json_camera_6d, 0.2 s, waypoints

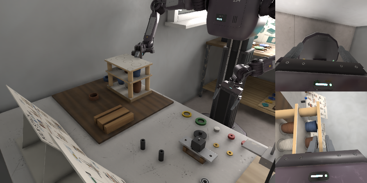R -8 -199 1209, -15 48 -87, 0 -88 -48, 24. L 511 65 1188, -27 84 47, -68 -51 52, 110. Base. Camera 1322, -1 -87 -49
{"right": {"position": [-0.008, -0.199, 1.209], "rotation": [0.989, 0.069, -0.132, -0.003, -0.877, -0.481], "gripper": 0.024}, "left": {"position": [0.511, 0.065, 1.188], "rotation": [-0.678, 0.175, -0.714, -0.682, -0.512, 0.522], "gripper": 0.110}, "base": [0.000, 0.000, 0.000]}

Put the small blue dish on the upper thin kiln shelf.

{"right": {"position": [0.001, -0.221, 1.247], "rotation": [0.988, 0.072, -0.140, -0.005, -0.877, -0.481], "gripper": 0.064}, "left": {"position": [0.512, 0.064, 1.188], "rotation": [-0.678, 0.173, -0.714, -0.681, -0.512, 0.523], "gripper": 0.110}, "base": [0.000, 0.000, 0.000]}
